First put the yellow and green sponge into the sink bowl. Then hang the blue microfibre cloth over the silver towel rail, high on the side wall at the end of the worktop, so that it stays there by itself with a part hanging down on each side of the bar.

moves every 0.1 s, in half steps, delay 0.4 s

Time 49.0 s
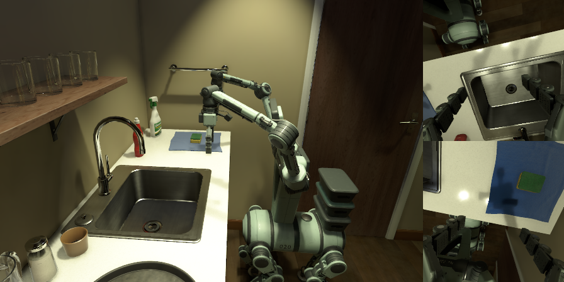C522 R508617632500600500507500600116e579585668 L500617525500600500493500400116e566585479

hold
E490493
E467478
E441460
E429452
E439458
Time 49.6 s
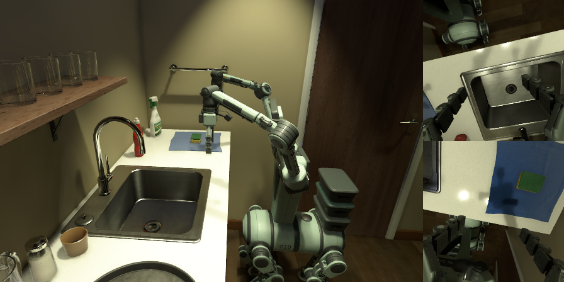C522 R508617632500600500507500600116e579585668 L500617525500600500493500400116e566585479

hold
hold
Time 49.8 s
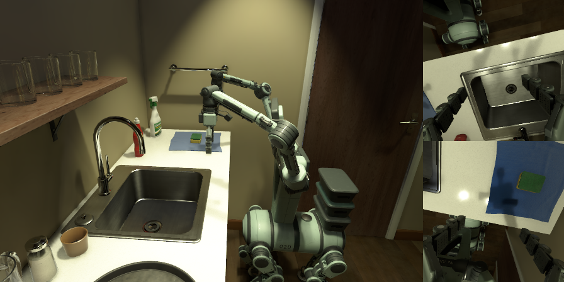C522 R508617632500600500507500600116e579585668 L500617525500600500493500400116e566585479

hold
hold
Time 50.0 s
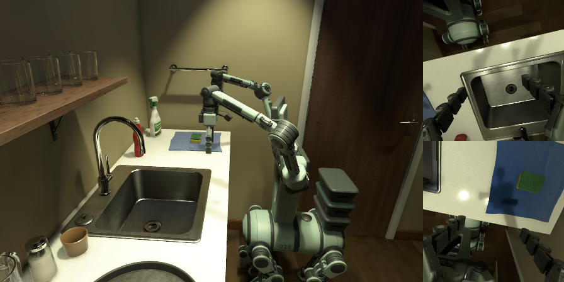C522 R508617632500600500507500600116e579585668 L500617525500600500493500400116e566585479

hold
hold
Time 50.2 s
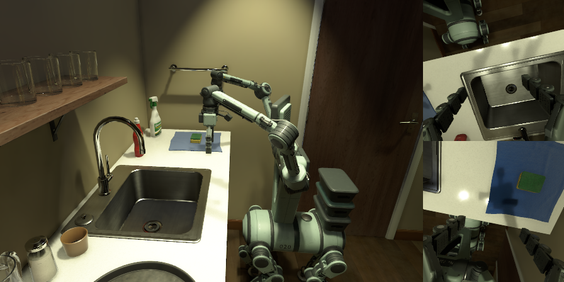C522 R508617632500600500507500600116e579585668 L500617525500600500493500400116e566585479

hold
R500496500 L500496500
R500484500e500486500 L500486500e500486500
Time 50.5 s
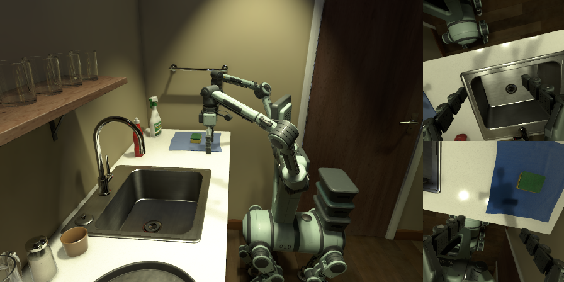C522 R508617632500600500507500600116e579585668 L500617525500600500493500400116e566585479

R500470500e500468500 L500470500e500468500
R500456500e500458500 L500456500e500458500
R500448500e498456496 L500448500e499456503
R500452500e499458498 L500452500e499458503
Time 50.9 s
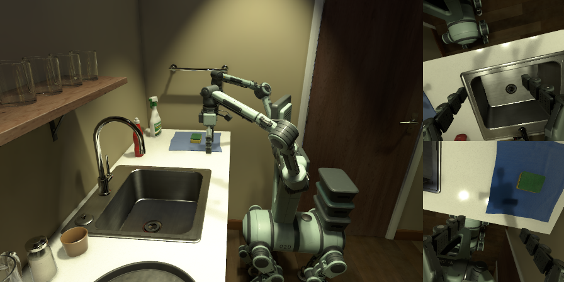C522 R508617632500600500507500600116e579585668 L500617525500600500493500400116e566584479

R500460500e500460500 L500458500e500460500
R500462500e501460502 L500462500e500460500
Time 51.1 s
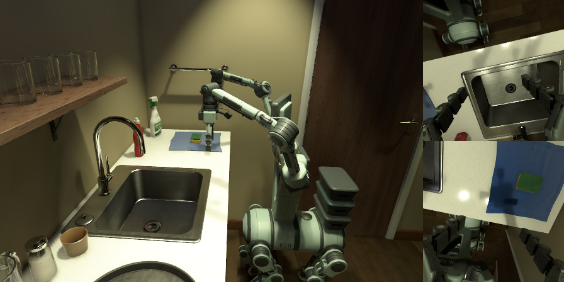C522 R508613632500600500507500600116e579581668 L500613525500600500493500400116e566581479

R500466500e502460504 L500466500e501460497
R500480500e503468505 L500478500e502468495
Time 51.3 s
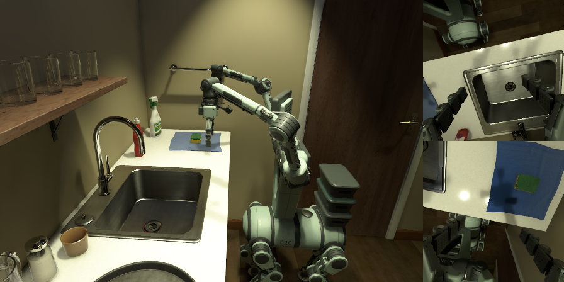C522 R508607632500600500507500600116e579576668 L500608525500600500493500400116e566576479

hold
R500500500
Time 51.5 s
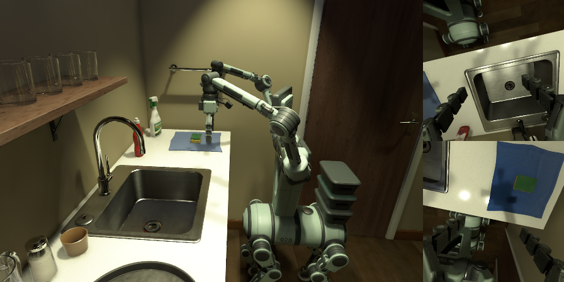C522 R508603632500600500507500600116e579572668 L500603525500600500493500400116e566572479

L500500500
hold
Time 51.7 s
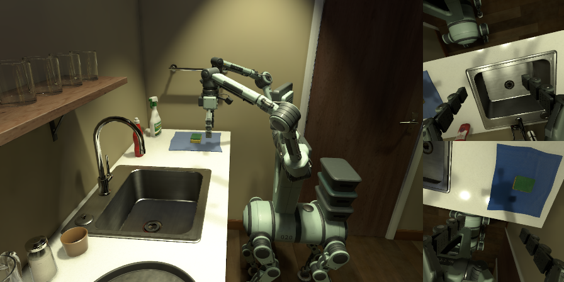C522 R508599632500600500507500600116e579567668 L500599525500600500493500400116e566567479

hold
R478494514504498507500e485510510 L486510521500492504477e481506503
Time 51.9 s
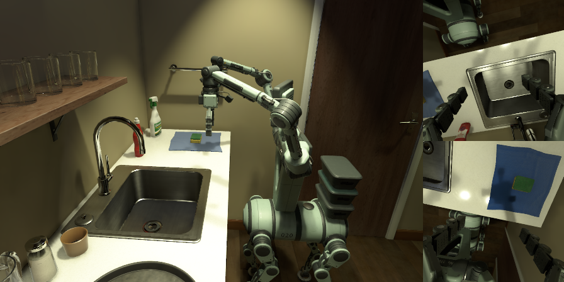C522 R508598632500600500507500600116e579565668 L500598525500600500493500400116e566565479

R454490529506496515500e469524519 L471522547499484507500e462512509
R432488543509496520500e462532523 L457532568498476510500e449516518
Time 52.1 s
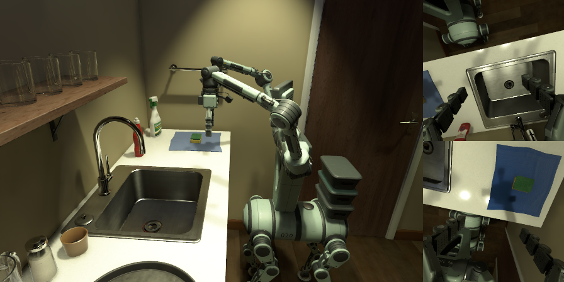C522 R508598632500600500507500600116e579565668 L500598525500600500493500400116e566565479

R419484552510498527500e466528516 L451538583500470513500e449512532
R413478553510500531500 L453540586505470513500e462502543
